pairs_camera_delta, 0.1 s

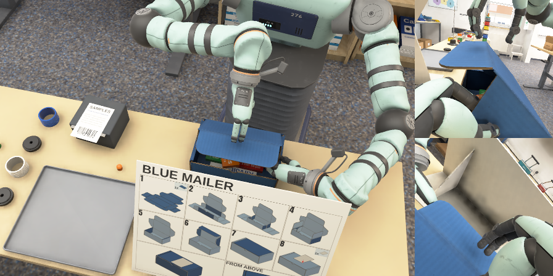R 79 -22 911, -3 55 84, -23 81 -54, 41, tips 12 13 105, 18 66 105, 4 66 105. L 178 52 981, -13 -36 92, 99 -7 12, 0, tips 13 -32 104, 18 -43 105, 2 -44 105. Base. Camera 1717, 2 -54 -84

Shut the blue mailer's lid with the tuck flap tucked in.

R: position x=-2 y=+9 z=+5 rotation rx=+0.5 ry=+0.2 rz=-0.1 grip=+26 thumb thumb_x=+0 thumb_y=-15 thumb_z=+0 index index_x=+0 index_y=+14 index_z=+0 middle middle_x=+0 middle_y=+15 middle_z=+0 | L: position x=+0 y=+1 z=+0 rotation rx=+0.0 ry=+0.0 rz=-0.1 thumb thumb_x=+1 thumb_y=-10 thumb_z=-3 index index_x=+0 index_y=+5 index_z=-1 middle middle_x=+1 middle_y=+8 middle_z=-4 | base forward=+0 left=+0 turn_left=+0.0
